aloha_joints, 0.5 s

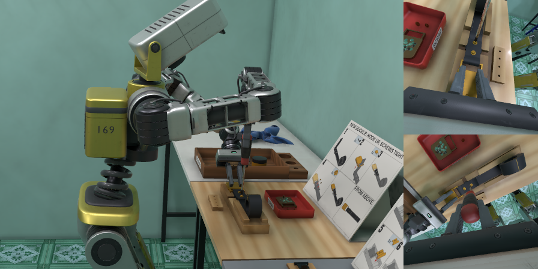R joints 99 -8 -87 79 -82 93 -77, 370 129 1022, 0 1 -100, -27 -96 -1, 28. L joints 80 73 -113 103 -39 45 -96, 369 219 853, 1 -77 -64, -100 -1 0, 22. Torso joints 410. Base. Camera -74 -1634 1528, 16 95 -26, 99 -15 6
[1.393, 1.267, -1.967, 1.799, -0.679, 0.790, -1.675, 0.20, 1.724, -0.145, -1.512, 1.371, -1.429, 1.625, -1.344, 0.26, 0.410, 0.000, 0.000, 0.000]

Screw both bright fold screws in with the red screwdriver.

[1.391, 1.263, -1.971, 1.796, -0.685, 0.789, -1.673, 0.20, 1.693, -0.147, -1.507, 1.370, -1.454, 1.632, -1.847, 0.17, 0.410, 0.000, 0.000, 0.000]
